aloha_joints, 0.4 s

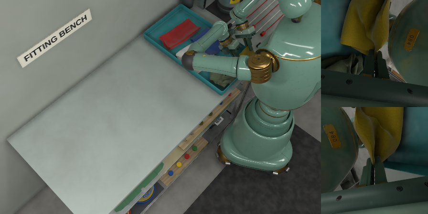R joints 90 30 -105 113 142 -88 14, 302 -71 867, -66 14 -74, 75 -1 -67, 4. L joints 83 25 -97 109 142 -96 21, 302 39 868, -67 -11 -74, -74 1 67, 4. Torso joints 288. Base. Camera -154 1151 2330, 33 -36 -87, -73 -68 1
[1.446, 0.428, -1.685, 1.897, 2.470, -1.675, 0.360, 0.03, 1.565, 0.524, -1.826, 1.966, 2.478, -1.538, 0.236, 0.04, 0.288, 0.000, 0.000, 0.000]

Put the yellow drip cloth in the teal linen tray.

[1.451, 0.417, -1.682, 1.837, 2.486, -1.706, 0.327, 0.05, 1.564, 0.512, -1.823, 1.912, 2.497, -1.564, 0.210, 0.05, 0.288, 0.000, 0.000, 0.000]
